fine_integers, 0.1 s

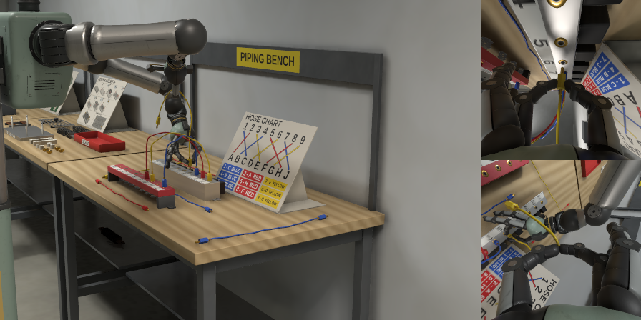R 549 43 361, 29 71 -64, 24 59 77, 0, tips 0 -11 129, 23 77 145, 0 4 131, -23 86 142. L 597 27 106, -9 -64 -76, 99 -13 0, 6, tips 0 13 144, 23 -78 145, 0 -11 145, -23 -82 144. Base. Camera -489 -2064 608, 52 83 -21, 85 -53 0
54864,4284,36121,5179,26569,12469,0,0,-1114,12917,2303,7738,14524,0,442,13085,-2303,8647,14167,59651,2662,10594,19406,17069,-7210,618,0,1310,14362,2303,-7755,14463,0,-1078,14519,-2303,-8164,14388,0,0,0

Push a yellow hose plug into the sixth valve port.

54862,4286,36116,5180,26573,12467,0,0,-697,12633,2303,7746,14558,0,-287,12639,-2303,8902,13992,59651,2667,10589,19406,17072,-7208,0,0,-1006,13055,2303,-7766,14454,0,2412,12284,-2303,-8126,14407,-1,-1,3
